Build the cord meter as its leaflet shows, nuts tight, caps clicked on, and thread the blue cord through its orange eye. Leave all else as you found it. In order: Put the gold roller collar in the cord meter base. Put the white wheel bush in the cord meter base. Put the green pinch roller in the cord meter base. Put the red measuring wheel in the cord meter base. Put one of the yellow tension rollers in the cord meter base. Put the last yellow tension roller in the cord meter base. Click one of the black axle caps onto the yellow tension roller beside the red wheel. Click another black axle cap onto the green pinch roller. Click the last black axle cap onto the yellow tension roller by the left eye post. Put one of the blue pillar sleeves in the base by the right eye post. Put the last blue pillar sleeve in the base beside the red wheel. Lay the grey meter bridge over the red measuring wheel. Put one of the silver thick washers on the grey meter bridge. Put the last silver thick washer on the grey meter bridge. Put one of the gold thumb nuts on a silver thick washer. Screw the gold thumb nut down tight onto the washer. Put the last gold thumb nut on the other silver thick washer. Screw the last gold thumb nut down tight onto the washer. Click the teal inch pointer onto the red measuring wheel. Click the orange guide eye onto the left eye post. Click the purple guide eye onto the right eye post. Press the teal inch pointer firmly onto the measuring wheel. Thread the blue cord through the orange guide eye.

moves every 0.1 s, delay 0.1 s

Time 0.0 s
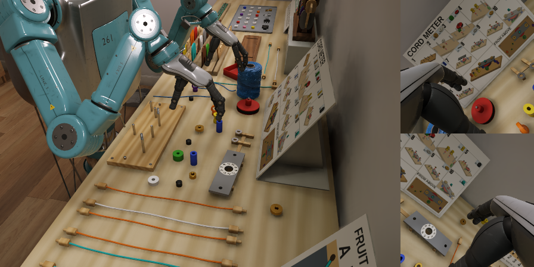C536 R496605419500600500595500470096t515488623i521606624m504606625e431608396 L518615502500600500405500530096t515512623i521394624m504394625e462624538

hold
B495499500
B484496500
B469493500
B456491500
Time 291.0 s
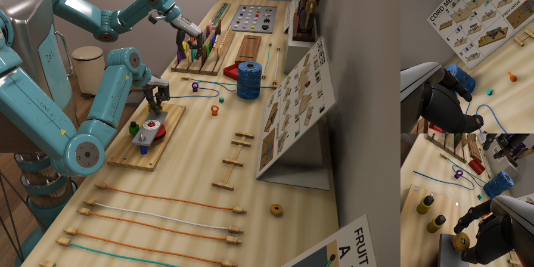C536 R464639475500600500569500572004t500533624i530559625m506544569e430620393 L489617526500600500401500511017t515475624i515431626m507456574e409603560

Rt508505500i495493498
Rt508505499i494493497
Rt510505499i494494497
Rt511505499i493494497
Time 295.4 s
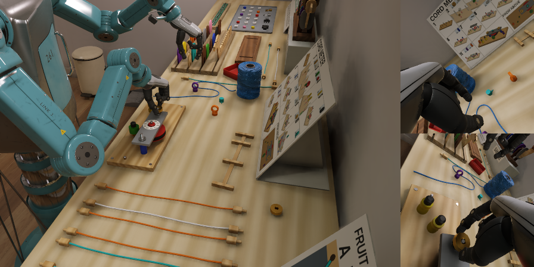C536 R464639475500600500569500572008t505530624i525561626m506544569e430620393 L489617526500600500401500511017t515475624i515431626m507456574e409603560

Rt511507498i494493497
Ri495492497
Rt508509498
Rt503498500i498501500
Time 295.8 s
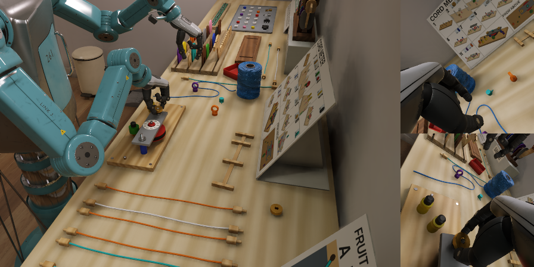C536 R464639475500600500569500572012t513527624i517565625m506544569e430620393 L489617526500600500401500511017t515475624i515431626m507456574e409603560

Rt501495500i499504500
Rt499495500i500503500
Rt494498500i505501500
Rt488502500i511498500
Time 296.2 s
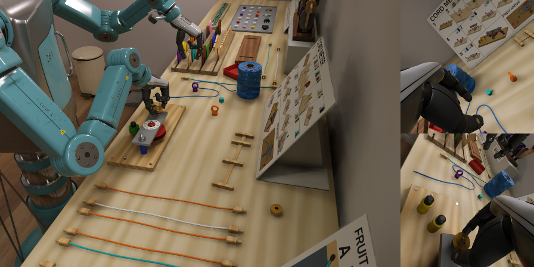C536 R464639475500600500569500572019t514523624i516568625m506544569e430620393 L489617526500600500401500511017t515475624i515431626m507456574e409603560

Rt485507500i514494500
Rt489508500i511492500
Rt496508499i504492499
Rt504509499i498491498
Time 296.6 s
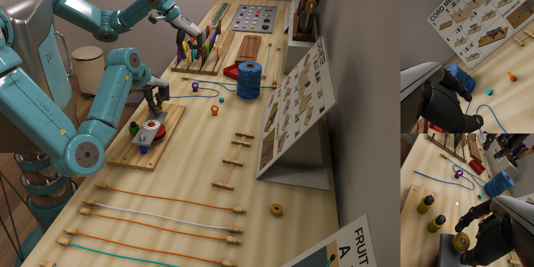C536 R464639475500600500569500572009t498529624i531562626m506544569e430620393 L489617526500600500401500511017t515475624i515431626m507456574e409603560

Rt507510499i494490498
Rt508506500i495493498
Rt508505500i495494498
Ri495494498
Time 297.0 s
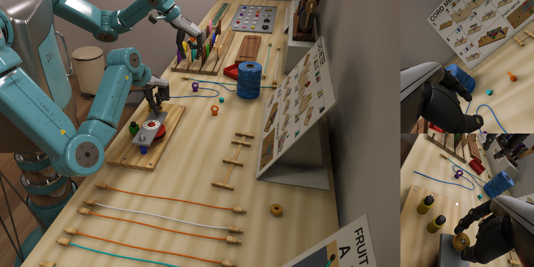C536 R464639475500600500569500572004t501533624i529559626m506544569e430620393 L489617526500600500401500511017t515475624i515431626m507456574e409603560

Rt509504499i494494497
Rt510504498i493494497
Rt512505498i493494497
Rt511506498i493493497
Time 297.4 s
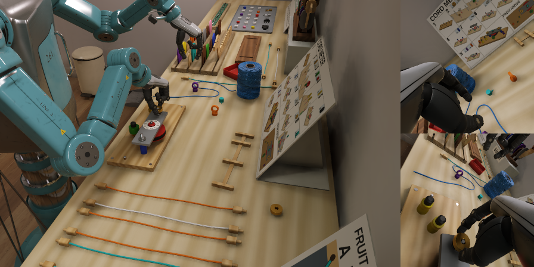C536 R464639475500600500569500572009t505529624i524562626m506544569e430620393 L489617526500600500401500511017t515475624i515431626m507456574e409603560

Rt510508498i494492497
Rt509509498
Rt504500500i497500500
Rt502497500i499502500
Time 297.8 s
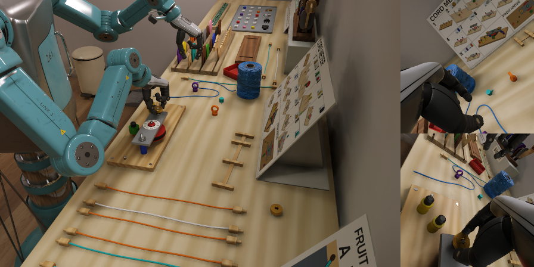C536 R464639475500600500569500572013t513526624i516565626m506544569e430620393 L489617526500600500401500511017t515475624i515431626m507456574e409603560

Rt501496500i500503500
Rt497497500i504502500
Rt490500500i509499500
Rt486505500i514495500
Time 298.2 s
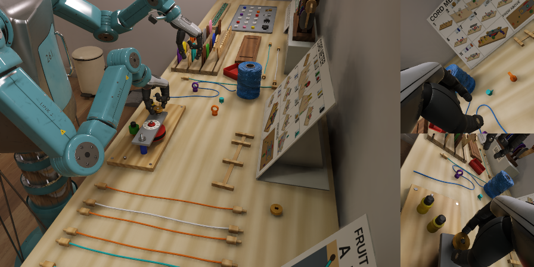C536 R464639475500600500569500572019t513523624i518568626m506544569e430620393 L489617526500600500401500511017t515475624i515431626m507456574e409603560

Rt486508500i513493500
Rt493508499i507493499
Rt501509499i499492498
Rt507510499i495490498
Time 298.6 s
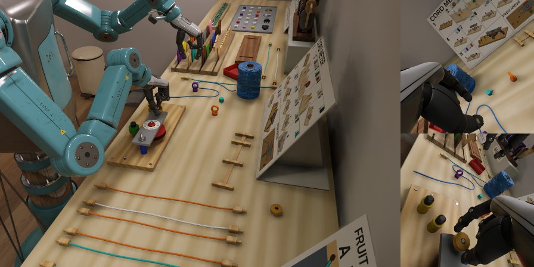C536 R464639475500600500569500572007t498531624i532561625m506544569e430620393 L489617526500600500401500511017t515475624i515431626m507456574e409603560

Rt507509499i494490498
Rt508505500i495493498
Rt508505500i494493498
Rt509504499i494494497
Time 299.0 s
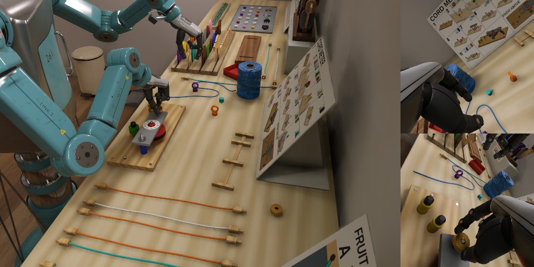C536 R464639475500600500569500572004t501532624i529559626m506544569e430620393 L489617526500600500401500511017t515475624i515431626m507456574e409603560

Rt510505499i493494497
Rt511505498i493494497
Rt512506498i494493497
Rt511508498i494492497
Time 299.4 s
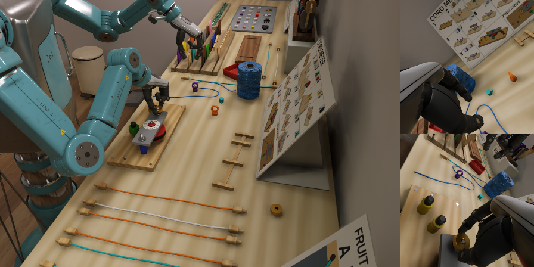C536 R464639475500600500569500572011t506528624i522564626m506544569e430620393 L489617526500600500401500511017t515475624i515431626m507456574e409603560

Rt510509498i495491497
hold
Rt503498500i498501500
Rt502496500i500503500
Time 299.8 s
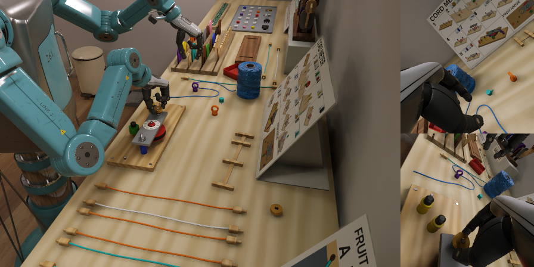C536 R464639475500600500569500572014t514526624i515566626m506544569e430620393 L489617526500600500401500511017t515475624i515431626m507456574e409603560

Rt499496500i502503500
Rt493499499i507500499
Rt487503500i513497500
Rt485507500i514493500
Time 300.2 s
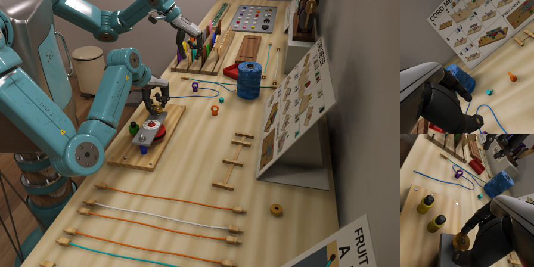C536 R464639475500600500569500572019t512523624i518568626m506544569e430620393 L489617526500600500401500511017t515475624i515431626m507456574e409603560

Rt490508500i510492500
Rt498509499i502492499
Rt505510499i496491498
Rt508510499i494490498
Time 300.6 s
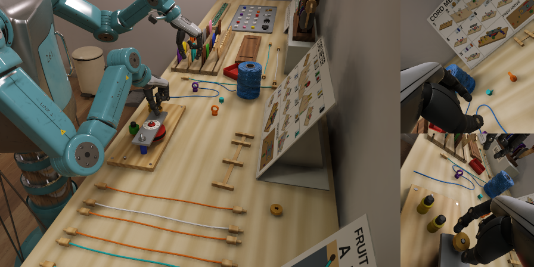C536 R464639475500600500569500572005t499532624i531560625m506544569e430620393 L489617526500600500401500511017t515475624i515431626m507456574e409603560

Rt508506500i494492498
Rt508505500i494493498
Rt509505499
Rt510505499i494494497
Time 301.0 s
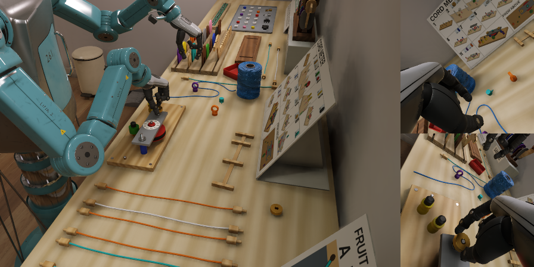C536 R464639475500600500569500572006t501531624i528560626m506544569e430620393 L489617526500600500401500511017t515475624i515431626m507456574e409603560

Rt511506499i493494497
Rt511506498i492493497
Rt511508498i493492497
Rt510509497i495491497
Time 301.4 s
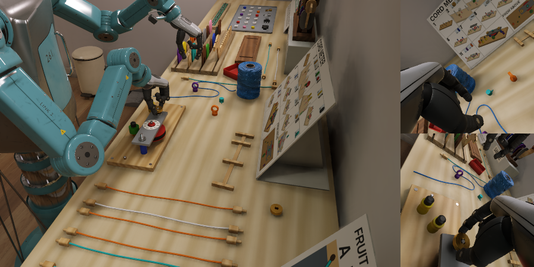C536 R464639475500600500569500572011t508528625i522564626m506544569e430620393 L489617526500600500401500511017t515475624i515431626m507456574e409603560

Ri497490497
Rt502499499i497500499
Rt500496500i499503500
Rt499496500i500503500
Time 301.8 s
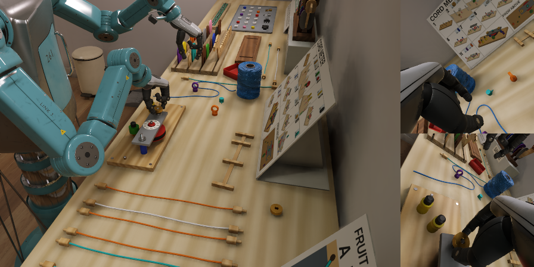C536 R464639475500600500569500572014t515526624i515566626m506544569e430620393 L489617526500600500401500511017t515475624i515431626m507456574e409603560

R500500500t495497500i505502500
Rt489501500i511498500
Rt485506500i514494500
Rt487508500i512492500
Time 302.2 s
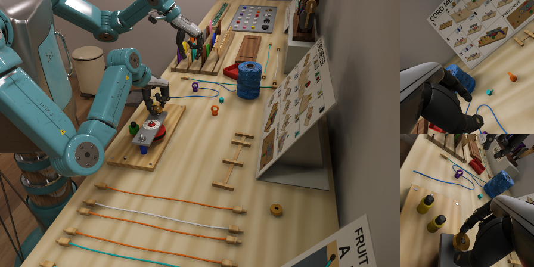C536 R464639475500600500569500572019t510523624i521568626m506544569e430620393 L489617526500600500401500511017t515475624i515431626m507456574e409603560

Rt494508500i505492499
Rt502509499i498492498
Rt507510499i494490498
Rt509506500i495493498
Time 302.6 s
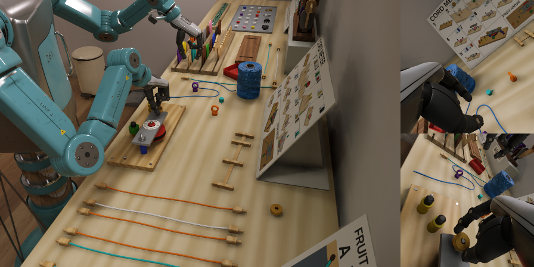C536 R464639475500600500569500572003t499533624i530558625m506544569e430620393 L489617526500600500401500511017t515475624i515431626m507456574e409603560

hold
Rt508504500i495494498
Rt509505499
Rt510505498i494494497
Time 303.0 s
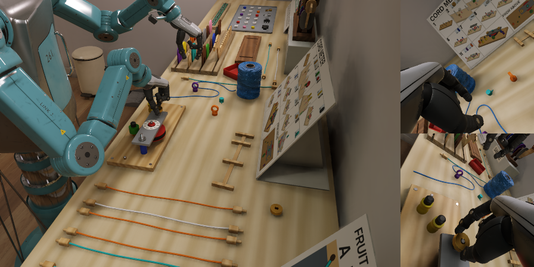C536 R464639475500600500569500572005t502532624i528560626m506544569e430620393 L489617526500600500401500511017t515475624i515431626m507456574e409603560

Rt510505498i494494497
Rt510506498i493494497
Rt509507498i494493497
Rt508508498
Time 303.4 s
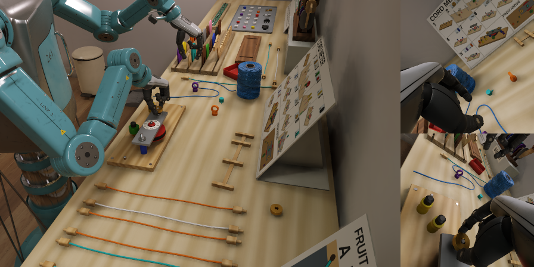C536 R464639475500600500569500572011t508528624i521563626m506544569e430620393 L489617526500600500401500511017t515475624i515431626m507456574e409603560

Rt503499500i498500500
Rt501497500i499502500
Rt500495500i500504500
Rt498497500i503502500
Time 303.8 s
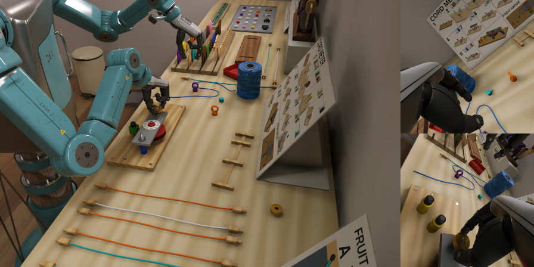C536 R464639475500600500569500572015t511525624i518566626m506544569e430620393 L489617526500600500401500511017t515475624i515431626m507456574e409603560

R500500500t493500500i507500500
Rt489504500i511496500
Rt489507500i511493500
Rt493507500i506493499
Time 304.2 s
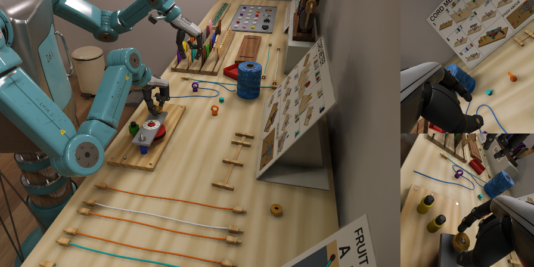C536 R464639475500600500569500572015t502525624i528566626m506544569e430620393 L489617526500600500401500511017t515475624i515431626m507456574e409603560

Rt500508500i499492499
Rt506510499i495491498
Rt508510499i494491498
Rt508505500i495493498
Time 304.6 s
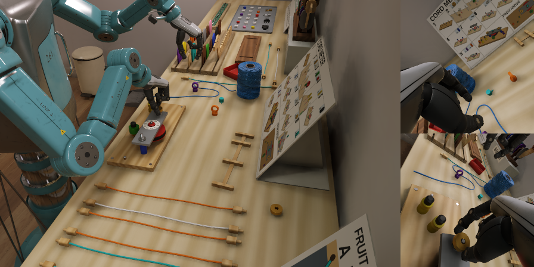C536 R464639475500600500569500572003t500534624i530558625m506544569e430620393 L489617526500600500401500511017t515475624i515431626m507456574e409603560

hold
Ri496493498
Ri497493498
Rt507506499
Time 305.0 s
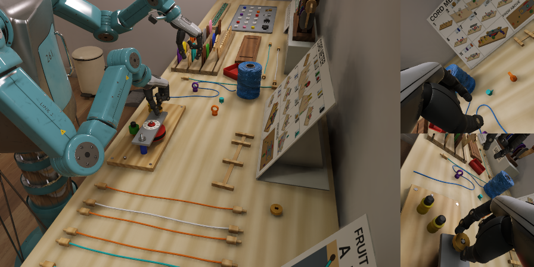C536 R464639475500600500569500572005t501532624i528559626m506544569e430620393 L489617526500600500401500511017t515475624i515431626m507456574e409603560

Ri496493497
hold
Rt507506499
hold
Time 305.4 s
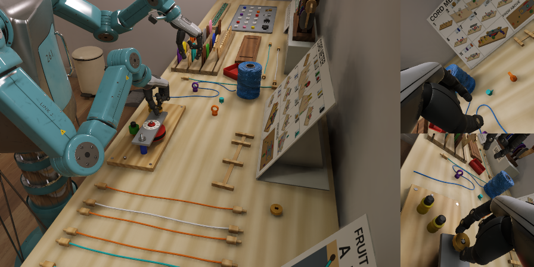C536 R464639475500600500569500572006t502532624i527560626m506544569e430620393 L489617526500600500401500511017t515475624i515431626m507456574e409603560

Rt504506499i498493498
Rt499501500i501498499
Rt496497500i503502500
Rt498496500i502504500
Rt503494500i497505500
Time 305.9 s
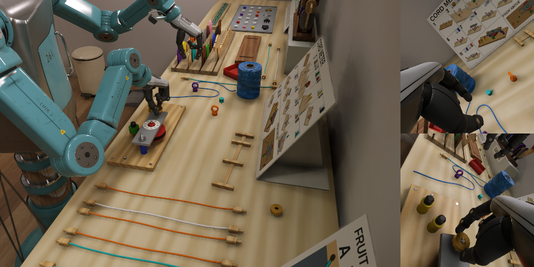C536 R464639475500600500569500572008t501530624i529561626m506544569e430620393 L489617526500600500401500511017t515475624i515431626m507456574e409603560

Rt509494500i491506500
Rt513495500i488505500
Rt499500500i501500500
Rt501501500i499501500m500500502
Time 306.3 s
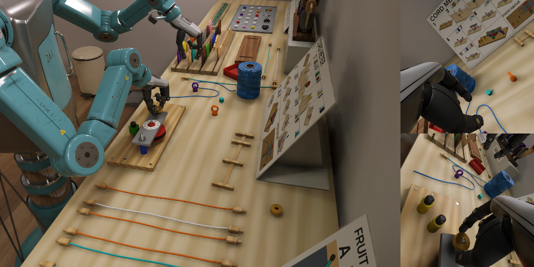C536 R464639475500600500569500572017t509524624i521568626m506544569e430620393 L489617526500600500401500511017t515475624i515431626m507456574e409603560

Rt505500500i496502500m500499505
hold
Rt505506500i495498499m500500503
Rt502505500i498495499
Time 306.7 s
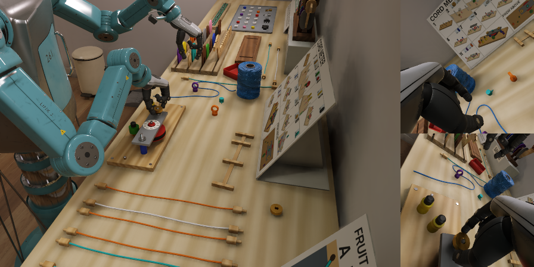C536 R464639475500600500569500572017t512524624i519569626m506544572e430620393 L489617526500600500401500511017t515475624i515431626m507456574e409603560

Rt501505500i499495500
Rt501499500i500496500
Rt500504499i500498499
Rt501508498i501495498m500500498
Rt501512497i501492497m500500497
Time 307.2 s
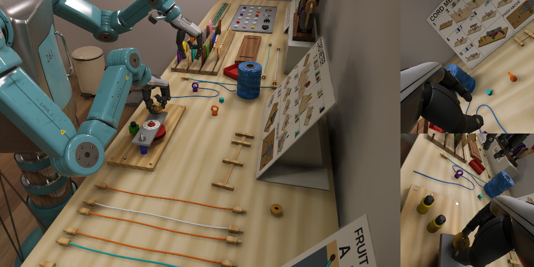C536 R464639475500600500569500572013t515527624i516566625m507544573e430620393 L489617526500600500401500511017t515475624i515431626m507456574e409603560

Ri501492498m500500497
Rm500500497
Rm500500497
Rm500500497
Rm500500497
hold
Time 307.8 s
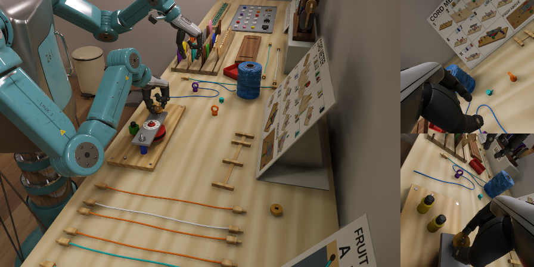C536 R464639475500600500569500572012t515528624i516566625m507544568e430620393 L489617526500600500401500511017t515475624i515431626m507456574e409603560

Rm500500497
hold
Rm500500497
hold
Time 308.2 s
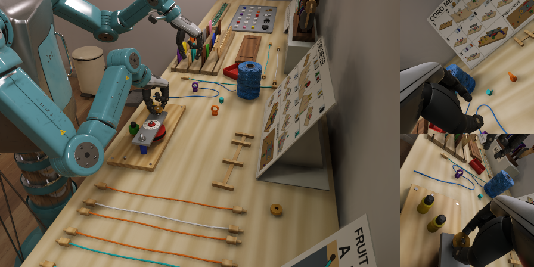C536 R464639475500600500569500572012t515528624i516566625m507544564e430620393 L489617526500600500401500511017t515475624i515431626m507456574e409603560

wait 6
Rt501507498i501493498m500500501
Rt500497500i500503500m500500502
Rt499495500i501505500m500500503
Rt494497500i506503500m500500503
Rt488502500i512499500
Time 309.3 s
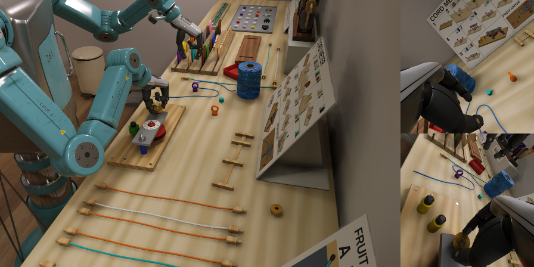C536 R464639475500600500569500572015t515526624i516567625m507544565e430620393 L489617526500600500401500511017t515475624i515431626m507456574e409603560

Rt484506500i514494500m500500502
Rt488509500i511492500
Rt496509500i503492500m500500502
Rt505511499i496490498
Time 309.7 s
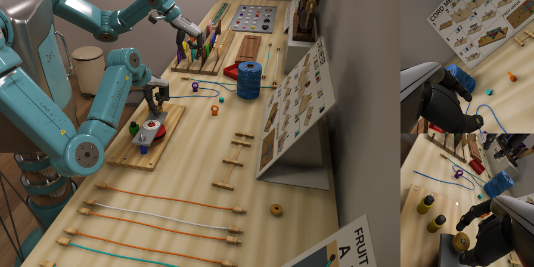C536 R464639475500600500569500572010t499529624i531564625m507544568e430620393 L489617526500600500401500511017t515475624i515431626m507456574e409603560

Rt510512499i493488497
Rt511507500i495492498
hold
Rt511506499i495493497m500500501
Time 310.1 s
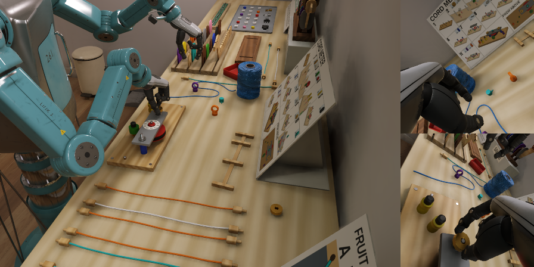C536 R464639475500600500569500572002t500534624i529559625m507544569e430620393 L489617526500600500401500511017t515475624i515431626m507456574e409603560

Rt511506498i493493496
Rt512507497i492493496
Rt513508497i492493496
Rt513510497i494491497
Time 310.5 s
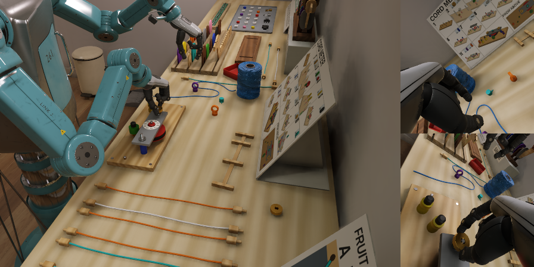C536 R464639475500600500569500572008t504530624i524562625m507544570e430620393 L489617526500600500401500511017t515475624i515431626m507456574e409603560

Rt512511497i495490497
Rt510512497
Rt505500500i497501500
Rt503497500i498504500
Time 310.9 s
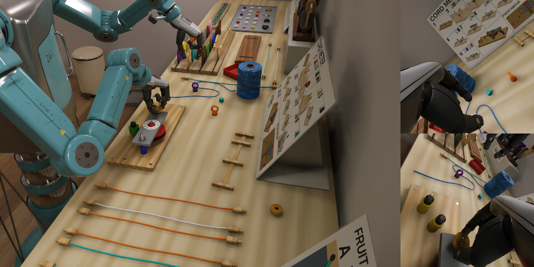C536 R464639475500600500569500572012t513527625i516565625m507544570e430620393 L489617526500600500401500511017t515475624i515431626m507456574e409603560

Rt502496500i499505500
Rt497497500i503503500
Rt490500500i510500500
Rt484505500i515495500
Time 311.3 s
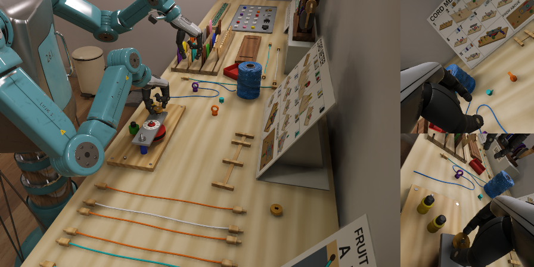C536 R464639475500600500569500572018t516524625i515569625m507544570e430620393 L489617526500600500401500511017t515475624i515431626m507456574e409603560

Rt484509499i514492499
Rt492509499i507492499
Rt501510499i499491498
Rt508512499i494489498
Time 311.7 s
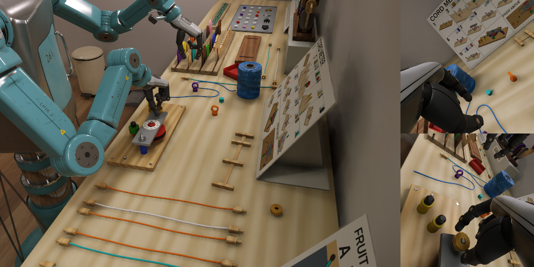C536 R464639475500600500569500572008t498530624i532563625m507544570e430620393 L489617526500600500401500511017t515475624i515431626m507456574e409603560

Rt510511499i494489497
Rt511507500i495492498
Ri495493497
Rt511507499i493493497
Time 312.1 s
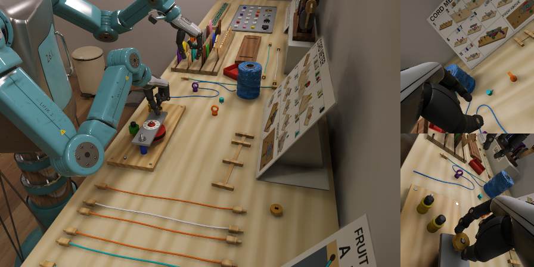C536 R464639475500600500569500572003t501534624i529559625m507544570e430620393 L489617526500600500401500511017t515475624i515431626m507456574e409603560

Rt512507498i493493497
Rt513508497i492493496
Rt514509497i493492497
Rt513511497i494491497
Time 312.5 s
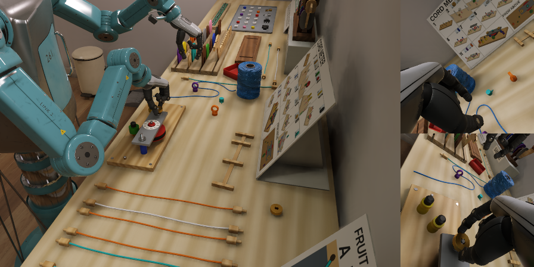C536 R464639475500600500569500572009t505529624i523563625m507544570e430620393 L489617526500600500401500511017t515475624i515431626m507456574e409603560

Rt511513497
Rt509514496
Rt504499499i498502500
Rt503496499i498505500
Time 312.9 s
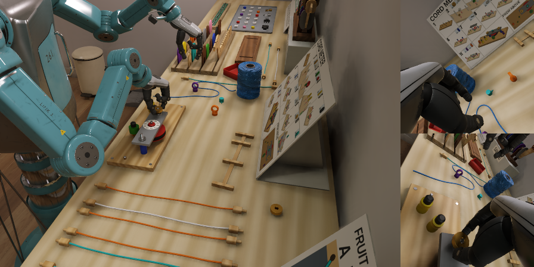C536 R465639475500600500569500572013t514527625i516566625m507544570e430620393 L489617525500600500401500511017t515475624i515431626m507456574e409603560

Rt500497500i500504500
Rt494499500i507502500
Rt486503500i513497500
Rt484508500i516493500
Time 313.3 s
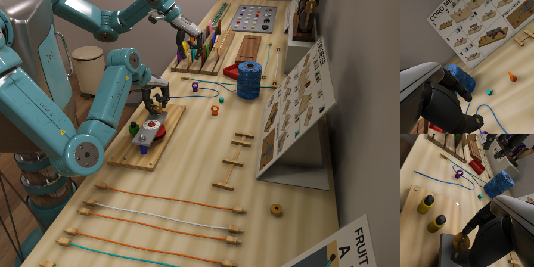C536 R464639475500600500569500572019t515523624i515570625m507544570e430620393 L489617526500600500401500511017t515475624i515431626m507456574e409603560

Rt489509500i511492500
Rt498510500i503491499
Rt505511499i495489497
Rt509512499i493488497
